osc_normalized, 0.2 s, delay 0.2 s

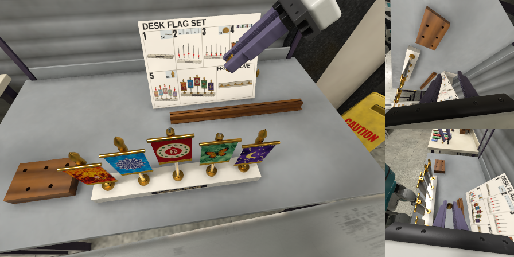R 449 -148 321, 11 63 -77, 99 -16 0, 17. L 461 411 263, 42 -53 -74, 78 62 0, 51. Base. Head -10 55. Camera 141 -13 545, 56 -10 -82, -17 -99 0

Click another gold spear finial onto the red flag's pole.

[-0.124, 0.240, 0.072, 0.004, -0.003, 0.201, 1.00, 0.000, 0.000, 0.000, 0.000, 0.000, 0.000, 0.21, 0.000, 0.000, 0.000, 0.000, 0.000]
